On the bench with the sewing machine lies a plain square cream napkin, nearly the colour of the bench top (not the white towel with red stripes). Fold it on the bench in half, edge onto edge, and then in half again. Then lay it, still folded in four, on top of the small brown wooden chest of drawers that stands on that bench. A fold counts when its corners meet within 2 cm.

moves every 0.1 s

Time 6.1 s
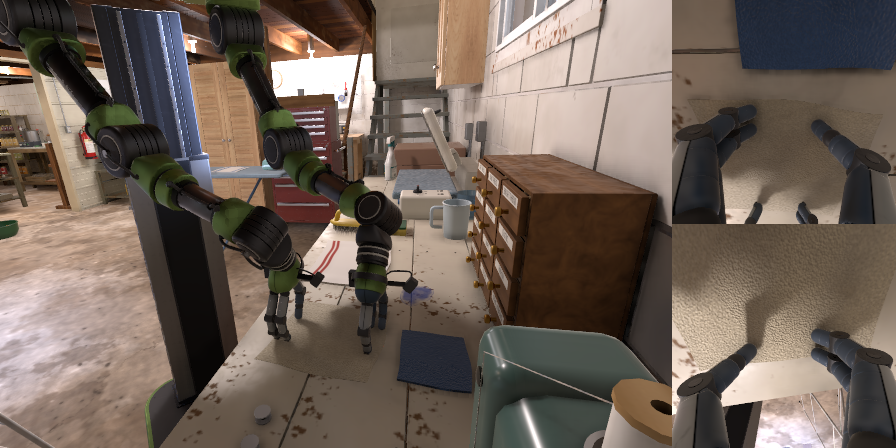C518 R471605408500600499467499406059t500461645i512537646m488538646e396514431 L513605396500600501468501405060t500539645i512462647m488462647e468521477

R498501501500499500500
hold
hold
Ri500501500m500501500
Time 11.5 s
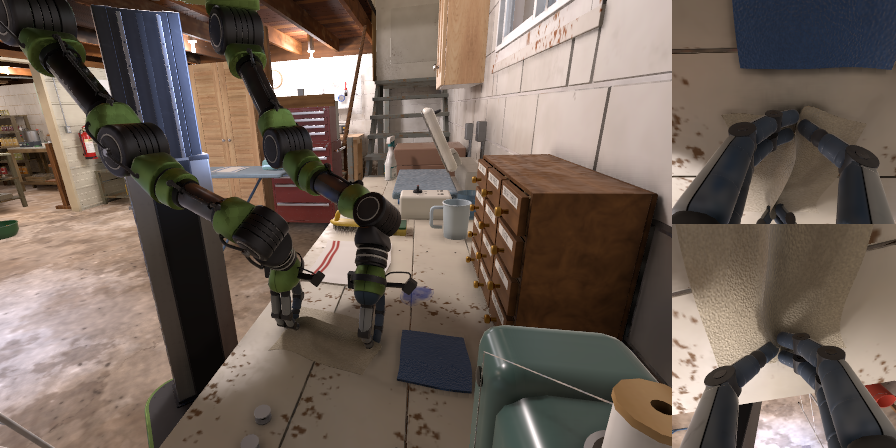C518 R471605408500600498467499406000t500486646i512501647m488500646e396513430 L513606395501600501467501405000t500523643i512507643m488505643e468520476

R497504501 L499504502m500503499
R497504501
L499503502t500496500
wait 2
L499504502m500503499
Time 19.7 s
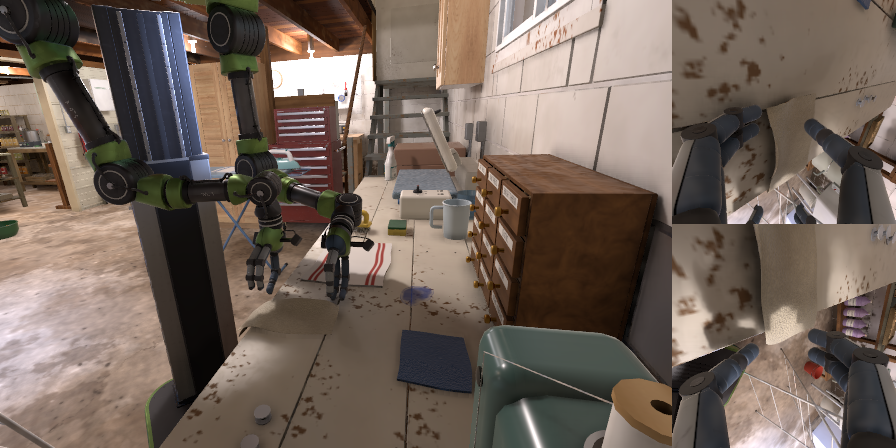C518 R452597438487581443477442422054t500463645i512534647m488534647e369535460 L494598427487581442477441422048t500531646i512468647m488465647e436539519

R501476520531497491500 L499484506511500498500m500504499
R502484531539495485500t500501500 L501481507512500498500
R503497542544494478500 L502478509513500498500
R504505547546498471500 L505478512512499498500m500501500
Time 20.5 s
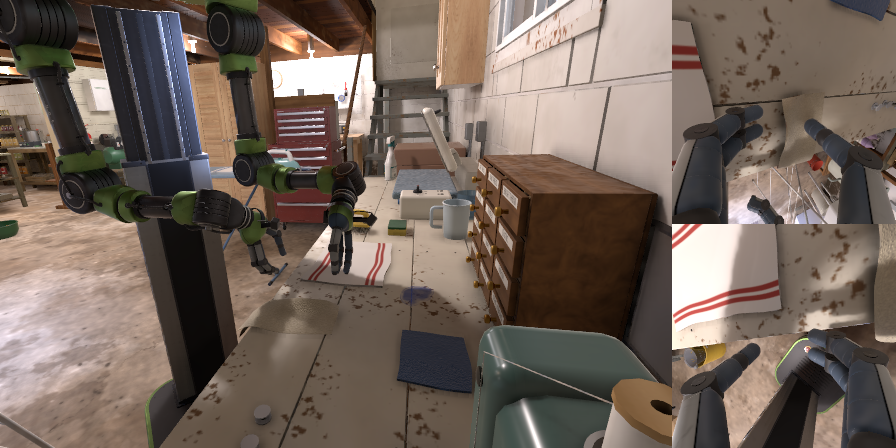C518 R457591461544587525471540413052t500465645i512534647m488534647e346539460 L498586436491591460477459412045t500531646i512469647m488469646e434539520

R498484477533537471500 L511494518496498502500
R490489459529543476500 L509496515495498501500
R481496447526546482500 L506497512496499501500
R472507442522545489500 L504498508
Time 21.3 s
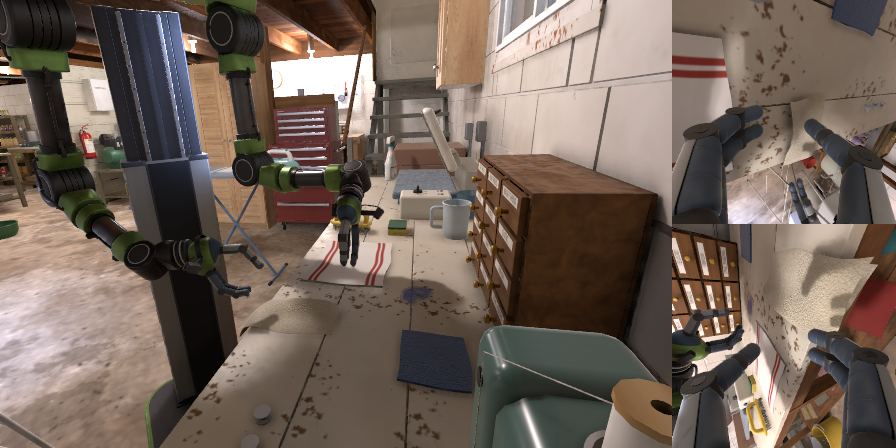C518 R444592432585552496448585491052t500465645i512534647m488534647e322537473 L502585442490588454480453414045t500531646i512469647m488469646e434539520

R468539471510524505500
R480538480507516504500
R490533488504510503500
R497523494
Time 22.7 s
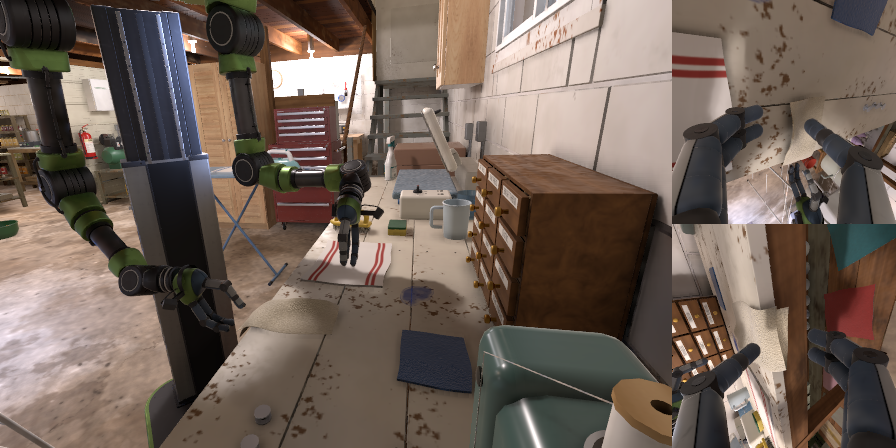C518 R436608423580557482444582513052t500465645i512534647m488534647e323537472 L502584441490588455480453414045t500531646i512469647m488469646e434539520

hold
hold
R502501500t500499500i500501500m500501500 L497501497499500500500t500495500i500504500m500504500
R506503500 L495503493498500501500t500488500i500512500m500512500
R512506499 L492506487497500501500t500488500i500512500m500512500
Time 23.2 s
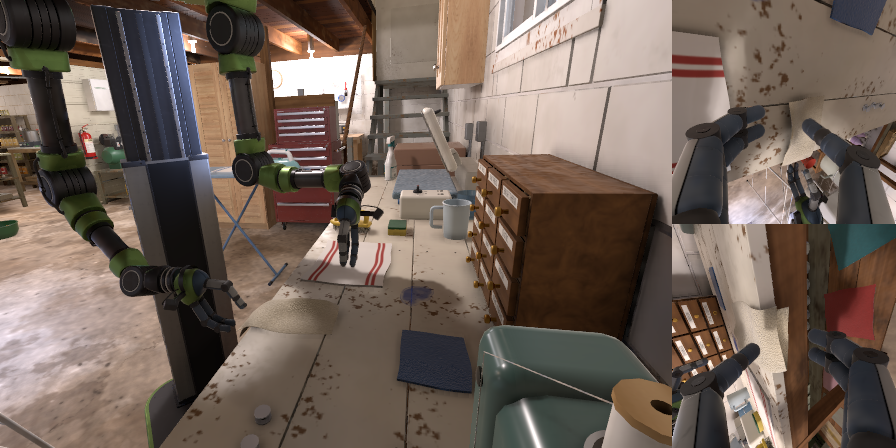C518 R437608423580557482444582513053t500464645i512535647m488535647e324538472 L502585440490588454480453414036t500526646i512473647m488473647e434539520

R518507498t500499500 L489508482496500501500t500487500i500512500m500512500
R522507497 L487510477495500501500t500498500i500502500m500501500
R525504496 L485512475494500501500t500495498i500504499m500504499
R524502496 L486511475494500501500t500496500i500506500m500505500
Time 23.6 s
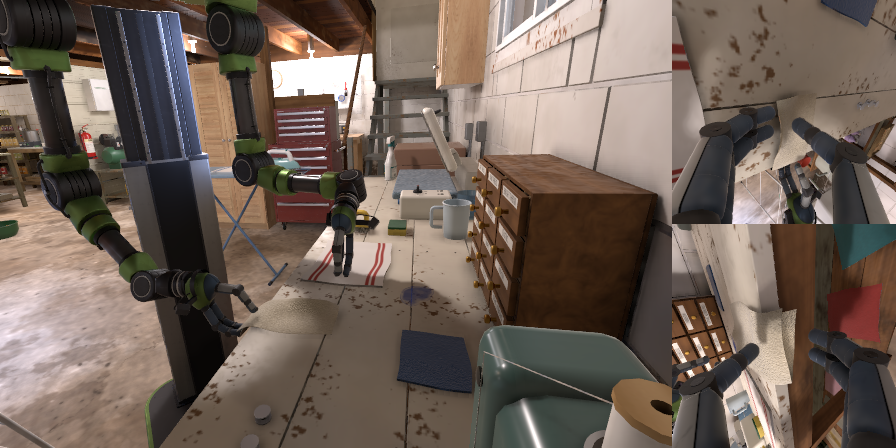C518 R444610422580557482444582513054t500464645i512535647m488535647e331539467 L498588433488585449481448417018t500517645i512482647m488482646e434539520

R521500496 L486510477494500501500t500496500i500505500m500505500
R517499498 L489508482i500504500m500504500
R512500498 L491506486497499500500t500496499i500503499m500503499
Lt500500501i500501500m500501500
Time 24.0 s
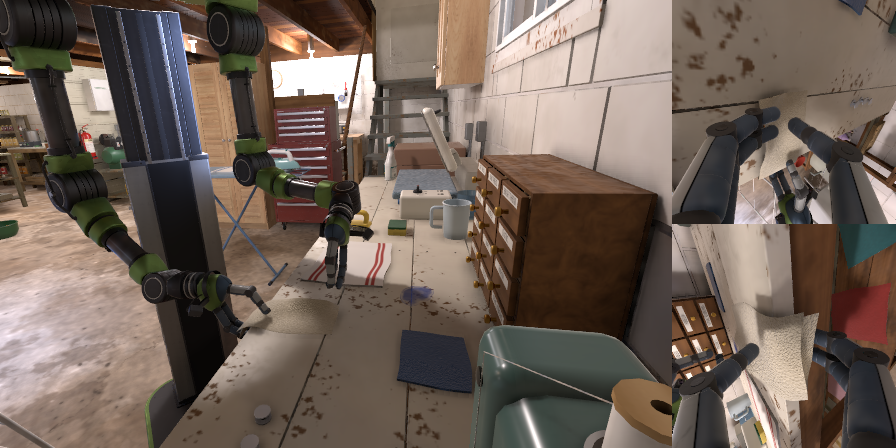C518 R450611420580557482444582513054t500464645i512535647m488535647e336539464 L494592426487583445482444419008t500513645i512488646m488488646e435539520

L497501497498500500500t500501500
hold
R500499501
L499499500500500500500
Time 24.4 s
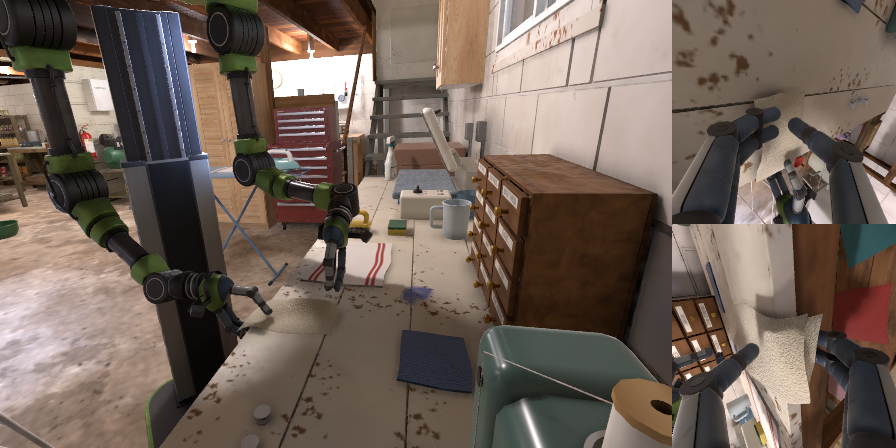C518 R451611420580557482444582513054t500464645i512535647m488535647e336539464 L493592425487582444482442420009t500513645i512488647m488488646e435539520

hold
hold
R498499500t500505500i500495500m500495500 L499501500
R497498501 L499503499
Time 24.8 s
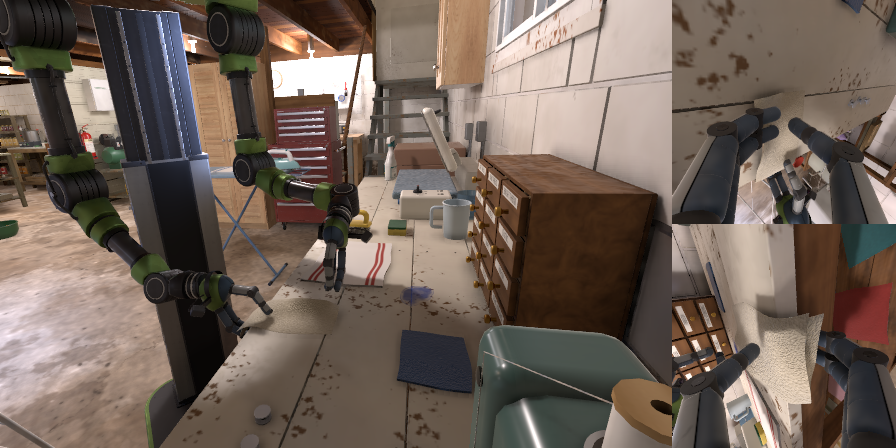C518 R451611420580557482444582513050t500466645i512533647m488533647e336539464 L493592425487582444482443420009t500513645i512488647m488488646e435539520

R496498501t500505500i500495500m500495500 L499506498
R496497501t500505500i500495500m500495500 L499508497
R496497501t500505500i500495500m500495500 L498510497
Rt500505500i500495500m500495500 L498512497
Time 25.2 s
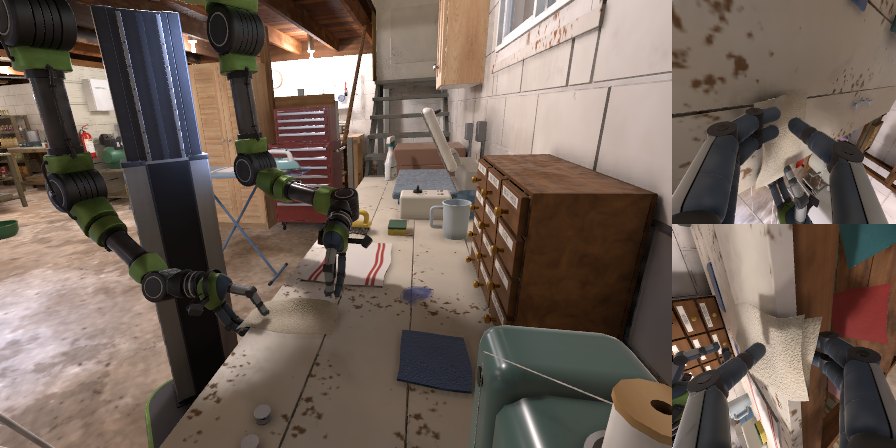C518 R450610420580557482444582513038t500472645i512527647m488527647e335539464 L493595424487582444482443420009t500513645i512488647m488488646e436539519

R497498501t500505500i500495500m500495500 L498513498
R496498501t500505500i500495500m500495500 L499514499
R496497501t500505500i500495500m500495500 L499514500
R496497501t500505500i500495500m500495500 L500513501
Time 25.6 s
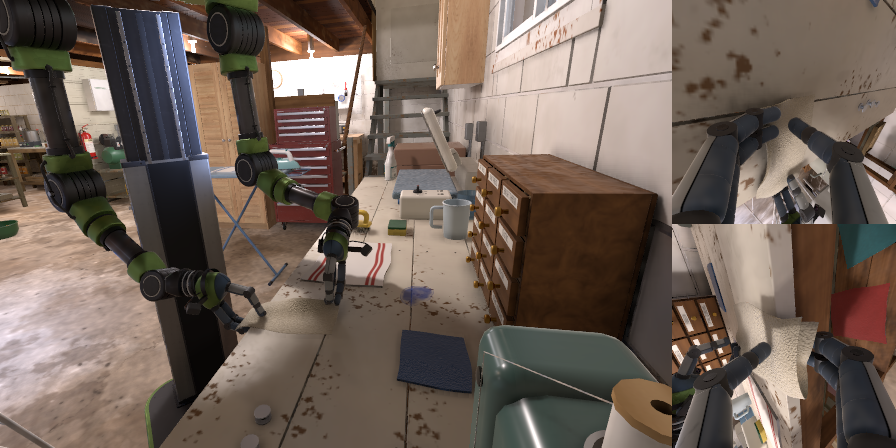C518 R449609420580557482444582513026t500478645i512521647m488521647e334539465 L493600423487582444482443420009t500513645i512488647m488488646e437539518

R497497501t500505500i500495500m500495500 L500512502
R497497501t500505500i500495500m500495500 L500510502
R496497501t500505500i500495500m500495500 L499508502
R496497501t500505500i500495500m500495500 L499505502
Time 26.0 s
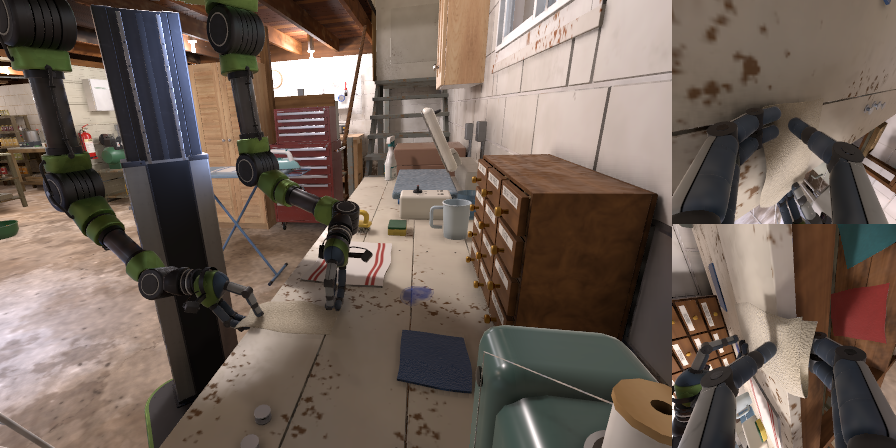C518 R448608421580557482444582513014t500484645i512515647m488516647e333539466 L493604424487582444482443420008t500513645i512489646m488488646e438539517

R496498501t500505500i500495500m500495500
R497498501t500505500i500495500m500495500 L499502501
Rt500505500i500495500m500495500 Li500498501
Rt500505500i500495500m500495500 Lm500498501
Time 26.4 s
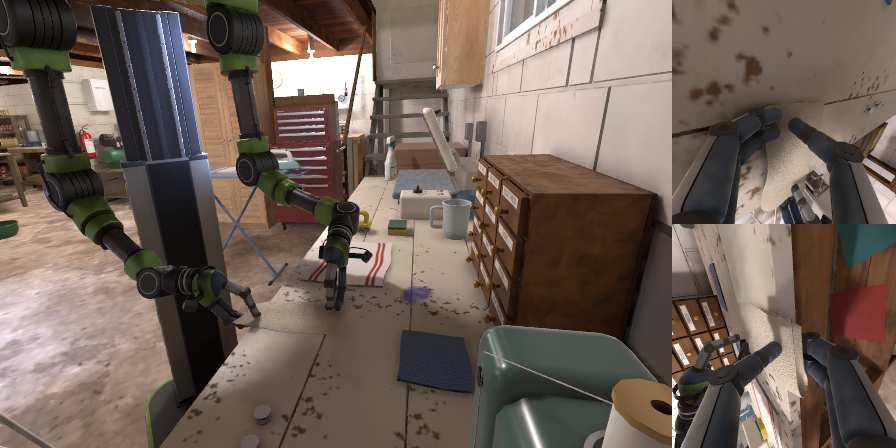C518 R447608421580557482444582513004t500489646i512510647m488510647e332539466 L493604424487582444482443420007t500513645i512490646m488490646e438539517

R499499500t500505500i500494500m500495500 Li500497501
Rt500506500i500494500m500494500 Li500496501
Rt500502499i500492499m500493499 Lm500497502
R499500501i500491498m500492498 Li500496502
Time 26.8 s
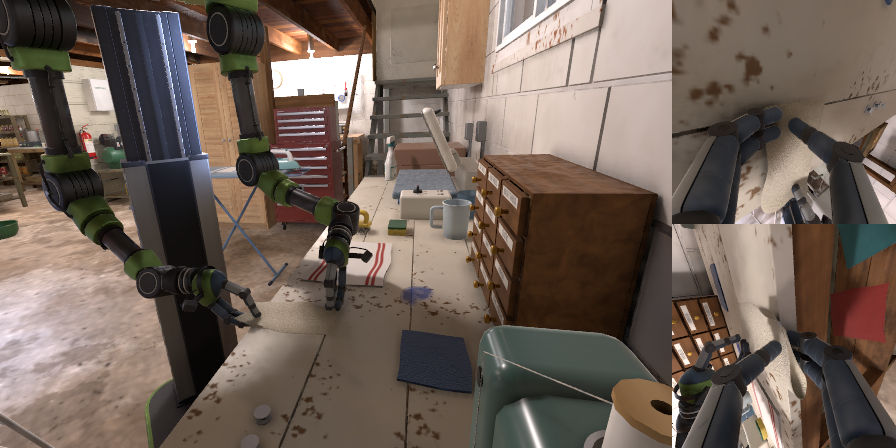C518 R447608421580557482444582513002t500488647i512508649m488508648e332539466 L493604424487582444482443420007t500513645i512490646m488490646e438539517

Rt500507497i500494497m500495497 Li500495502m500496502
Rt500512496i500493496m500494497
Rt500516494i500491495m500492496 Lm500495502
Rt500516494i500489495m500490496 Li500495502
Li500494502
Lm500495502
R501499500500500502500
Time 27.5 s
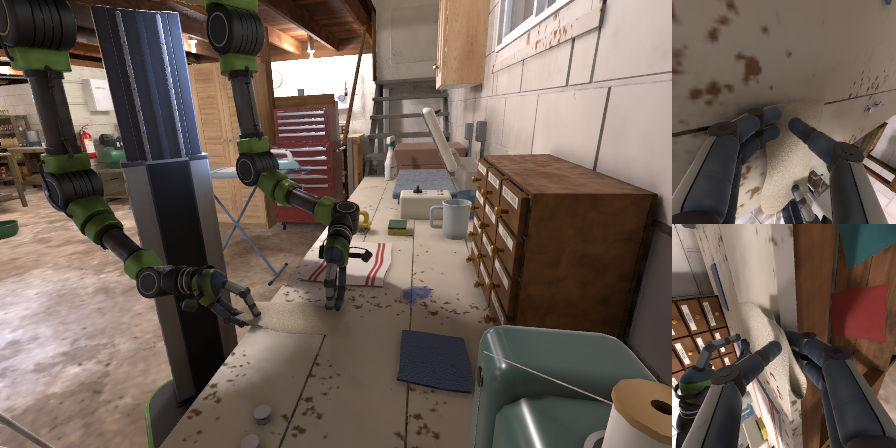C518 R447607421580557482444582512001t500489647i512508648m488507648e332539466 L493604424487582444482443420007t500513645i512489646m488489647e438539517

R503494500501500505500 Li500494502m500494502
R506488500502500509500
R510482500503500513500t500514494i500489495 Li500494502
R513480500503500515500t500510496i500492497m500493497 Li500494502
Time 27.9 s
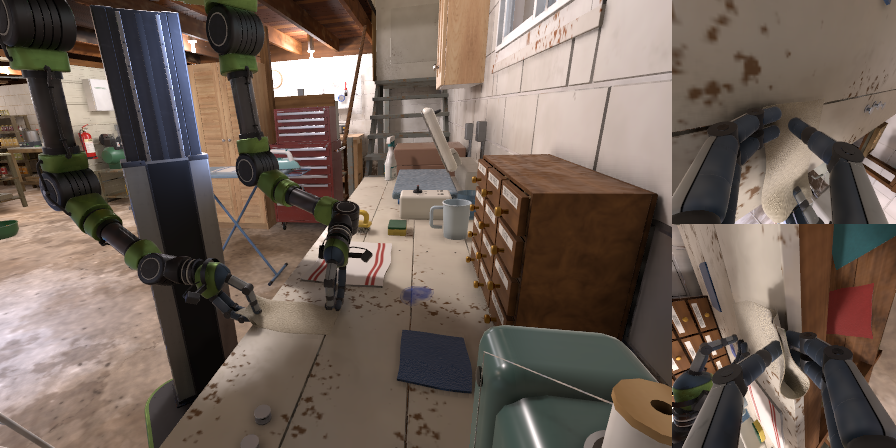C518 R449604421573566484436575514000t500491647i512508648m488507648e330539467 L493604424487582444482443420008t500513645i512488646m488489647e438539517

R514481499503500513500 Li500494502
R510486499502500511500t500510496m500493497 Li500494502m500494501
R508489499502500510500t500511495i500490496m500492496
R507489499501500509500t500512495m500491496 Lm500494502
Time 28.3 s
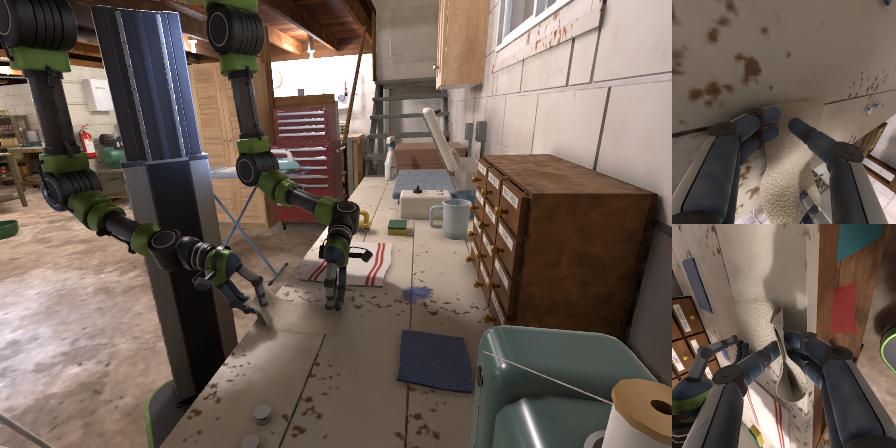C518 R452600421564576486426565516000t500491647i512508648m488507647e330539466 L493604424487582444482443420008t500513645i512488646m488488646e438539517

R508489499502500509500i500489495
R508490499502500509500t500513494i500488495m500490496 Li500493502m500494502
R508492499502500509500
R507493499502501510500
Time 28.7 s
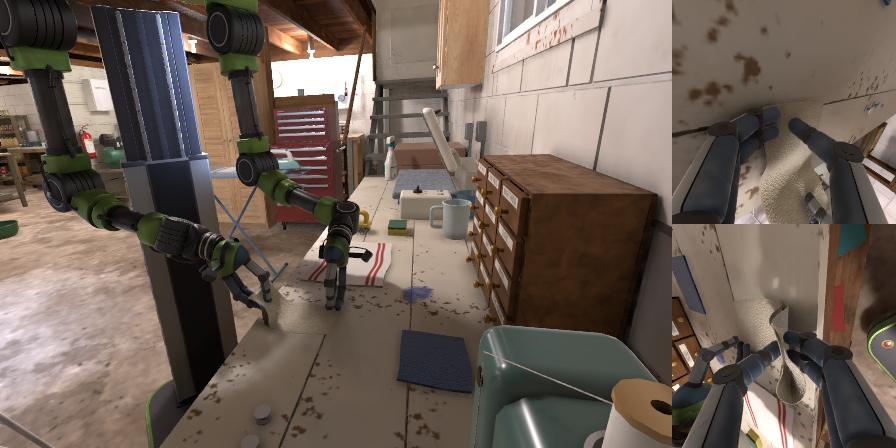C518 R455597420556582488420557517000t500491647i512508648m488507647e333539465 L493604424487582444482443420008t500513645i512488646m488488646e438539517

R508493498502501511500 Lm500494502
R511491497504500515500
R515490497506500518500
R518491496509500520500
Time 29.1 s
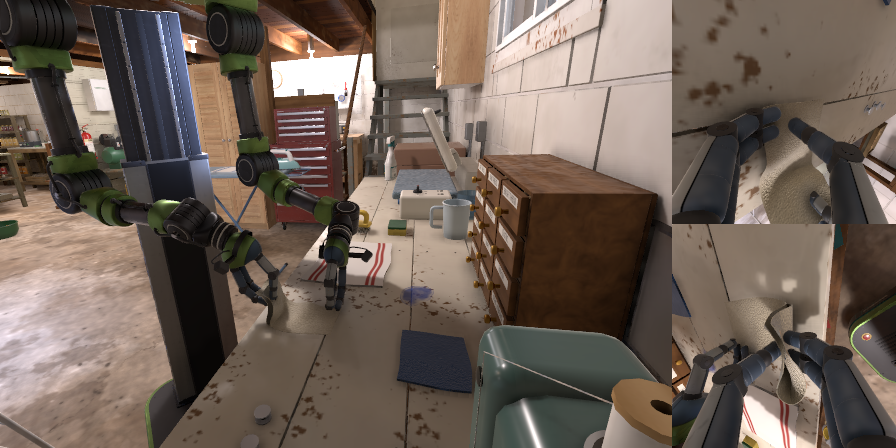C518 R459594419541591493411541520000t500491647i512508648m488507647e341539462 L493604424487582444482443420009t500513645i512488646m488488646e438539517

R519493496510500521500
R519495496512499520500
R521496496513498519500
R523499496514498518500
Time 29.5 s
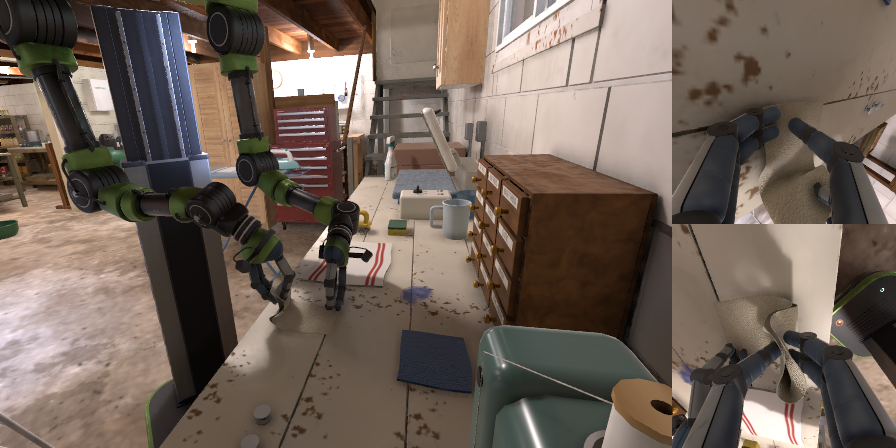C518 R466593418519598508404517523000t500491647i512508648m488507647e357537454 L493604424487582444482443420008t500513645i512488646m488488646e438539517

R527502496514498518500
R531505496511498516500
R533509496507498513500
R531511497503498508500
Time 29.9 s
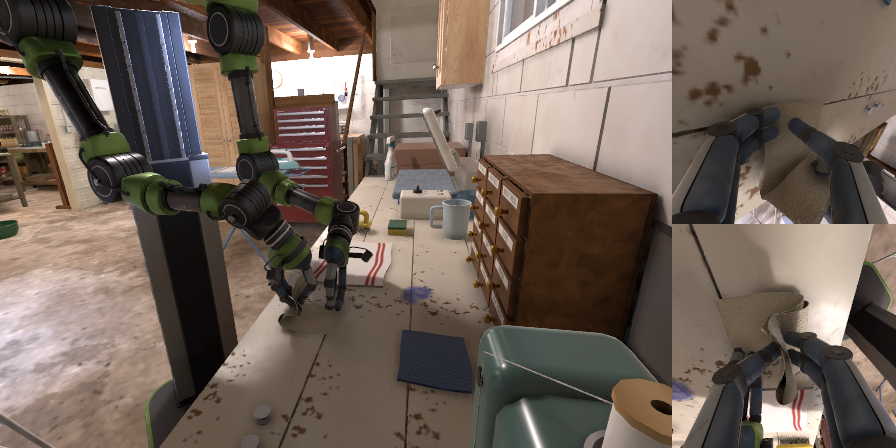C518 R476596417501598520402496522000t500491647i512508648m488507647e377530445 L493604424487582444482443420008t500513645i512488646m488488646e438539517

R527513498499499505500 L499501502
R521512499497500503500 L499495504m500494503
R517511499495500502500 L501489509501500500500i500493503
R512509499 L504481516502500499500
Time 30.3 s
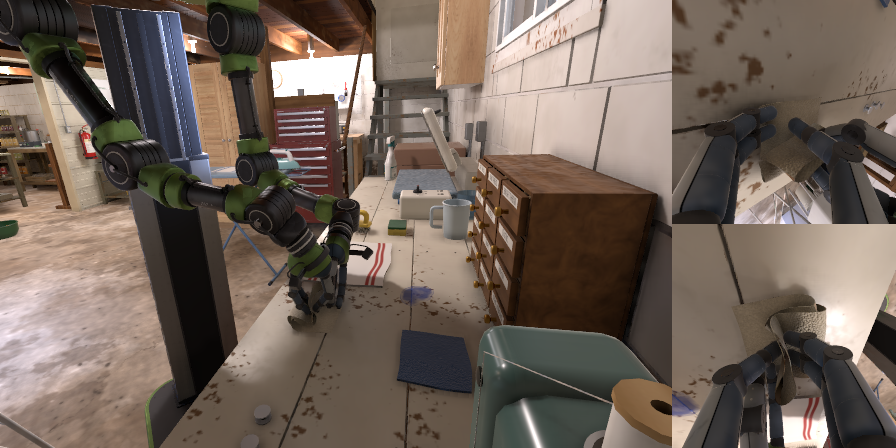C518 R483600416496598518403493521000t500491647i512508648m488507647e389522441 L494602425487582444482443420013t500513645i512483649m488483649e437539518

R508507500496500500500 L507475524504500499500i500500501m500500499
L510471532505500499500i500505498m500504498
R500502501 L511469535506500499500m500505498
L512470535506500499500i500504498
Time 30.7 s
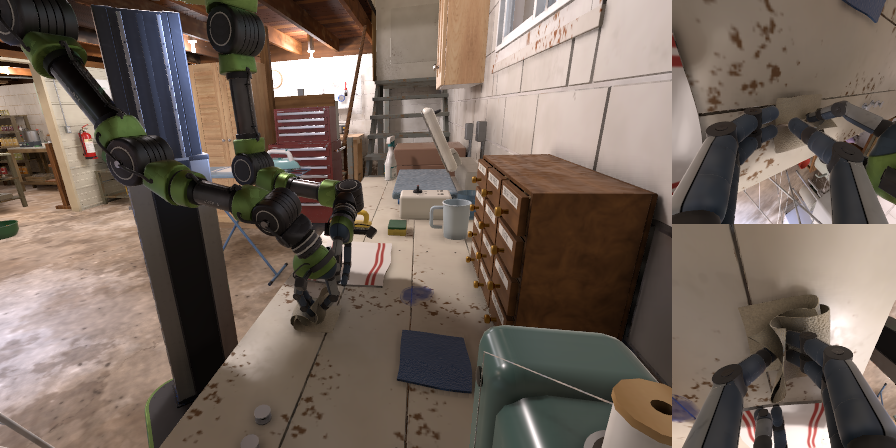C518 R485601416496599515403493521000t500491647i512508648m488507648e392520441 L498592436489585449481448417010t500513645i512486647m488487647e433539521

L511473532506500499500
L510478526505500499500
L507483519504500499500
L503489511
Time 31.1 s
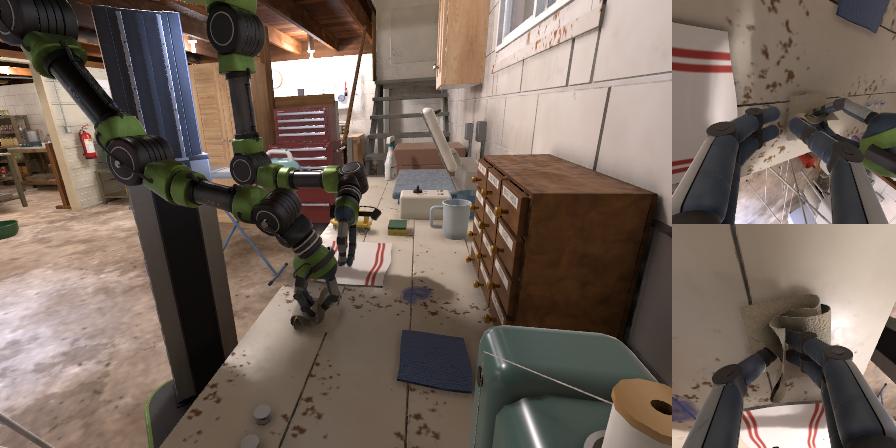C518 R485601416496599515403493521000t500491647i512508648m488507647e393520441 L501585444490588454481452414009t500513645i512487647m488488647e432539521

hold
L499498502
hold
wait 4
L498499499
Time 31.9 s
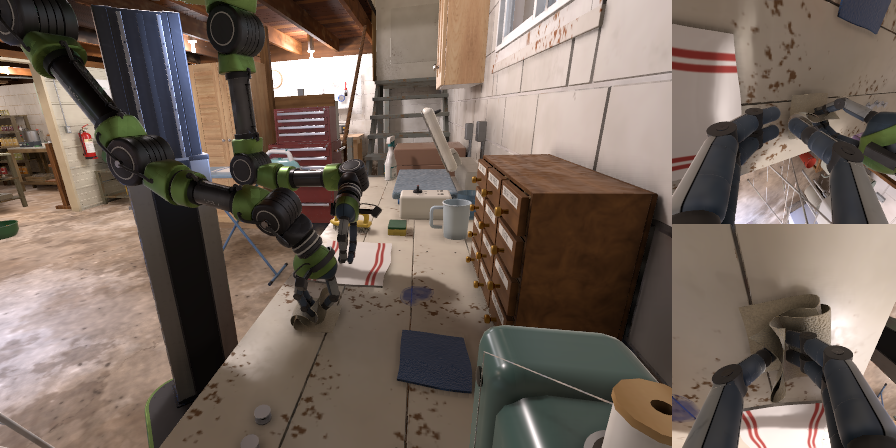C518 R485601416496599515403493521000t500491647i512508648m488507647e393520441 L502585445490588454481453414009t500513645i512487647m488488647e432539521

hold
hold
hold
R500501500i500489495m500490496 Lt500505501i500495500m500495500
R502501500t500505497i500496497m500498498 Lt500513501i500488500m500487500
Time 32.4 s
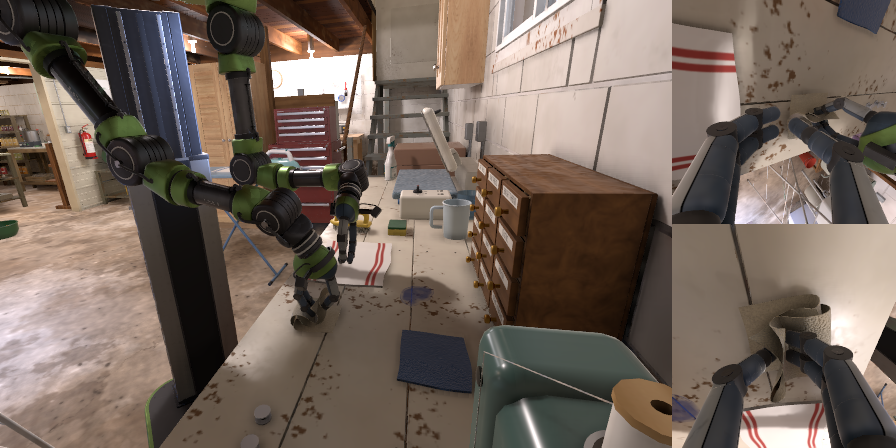C518 R485601416496599515403493521000t500491647i512508648m488507648e393520441 L501585445490588454481453414011t500514645i512487647m488487647e432539521

R503501499t500492499i500509499m500510499 Lt500512500
R503500499t500484499i500516499m500517499 Li500492500
R503499499t500483500i500517500m500517500
R503499499t500489500i500511500m500511500
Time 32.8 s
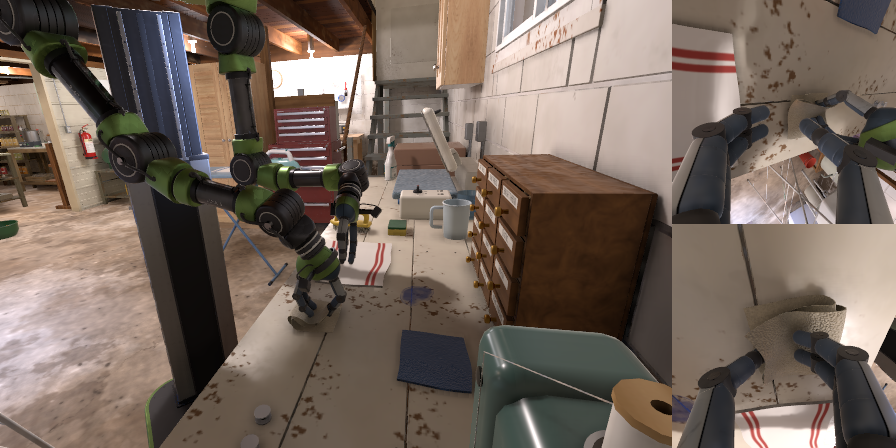C518 R487602415496599515403493521026t500478646i512521647m488521647e395519441 L502585445490588454481453414034t500526645i512476647m488475647e432539521

R504499500t500496500i500504500
R504498499m500501500
R505496499
R505493499
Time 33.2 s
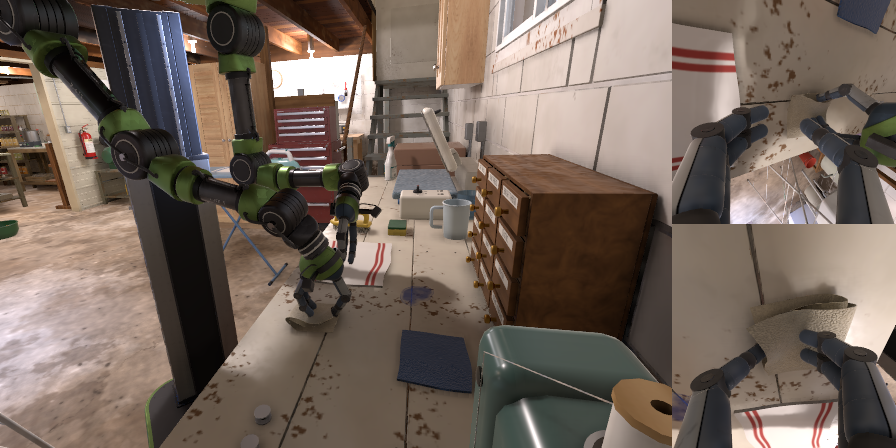C518 R489601415496599515403493521034t500474646i512525647m488525647e397517440 L501585445490588454481453414034t500526645i512475647m488475647e432539521

R503485497
R500476494
R495464486
R490457476 L498500500501500500500
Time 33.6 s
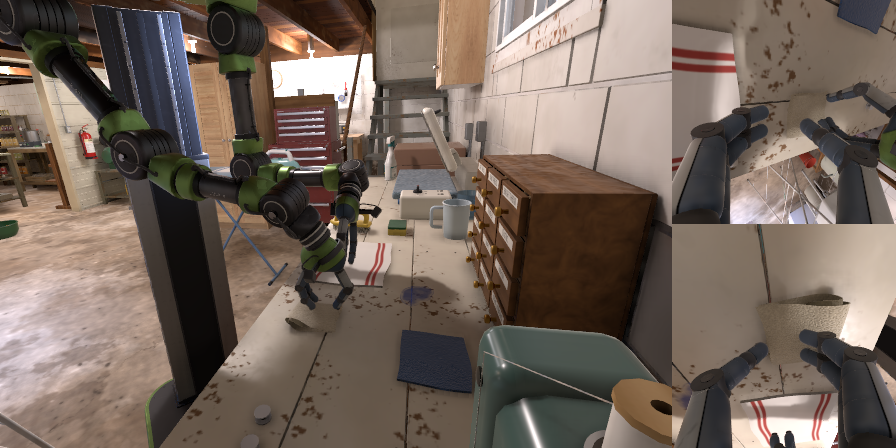C518 R490595413497599515403493521034t500474646i512525647m488525647e396517439 L501585445490588454481453414035t500526645i512475647m488475647e432539521

R480459462 L495502496506498502500
R470465450 L490506489512496503500
R460474443501500501500 L483511480521493505500
R454480441 L478515471527489505500
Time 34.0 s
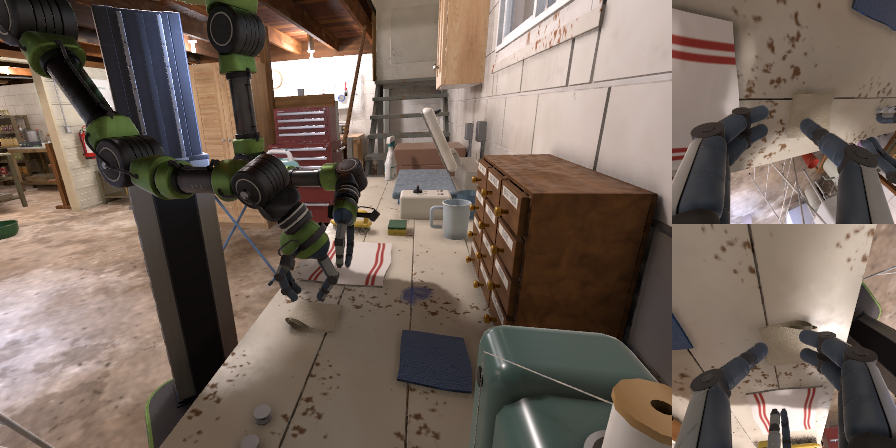C518 R481582398497599515403493522034t500474646i512525647m488525647e389520435 L499587442488593465485464408035t500526645i512475647m488475647e433539521

R450483443 L474516462529485502500
R447484446 L472515456527482498500
R450485454 L473512456520483494500
R456487461 L476509460513485493500
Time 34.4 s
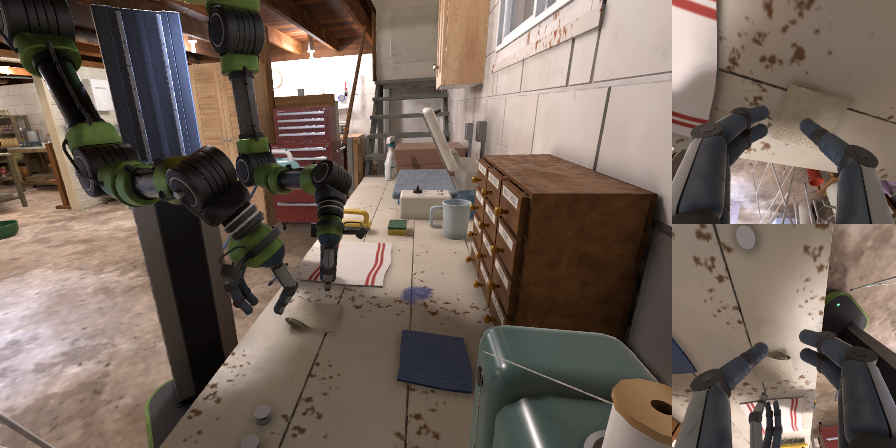C518 R464577379496599516403493522034t500474646i512525647m488525647e381523429 L490593429492600495503495400035t500526645i512475647m488475647e437539516

R465490471499500500500 L482506469507489493500
R474492480 L487504478503492494500
R484495489 L492502487
hold
